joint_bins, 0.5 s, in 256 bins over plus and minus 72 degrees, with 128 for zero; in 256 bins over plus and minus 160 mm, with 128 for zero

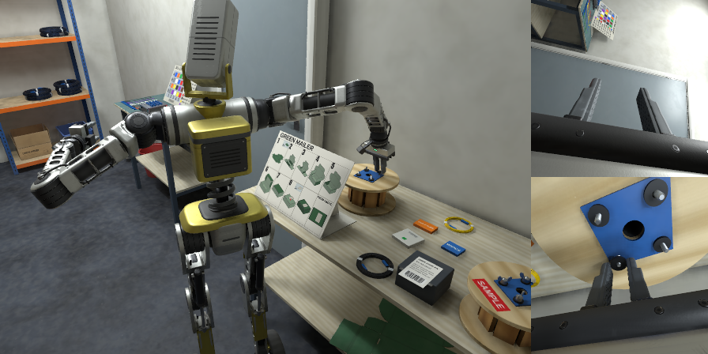R joints 66 141 -108 101 96 -43 30, 6 -662 950, 7 -23 -97, 95 31 0, 21. L joints -52 57 47 120 -26 20 5, 419 394 1129, 91 -41 0, 0 0 100, 50. Torso joints 477. Base. Camera -1119 223 1620, 84 -29 -46, -34 -94 -2

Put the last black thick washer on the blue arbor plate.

129 127 126 127 127 130 129 0 128 128 128 128 128 128 128 116 128 128 128 128
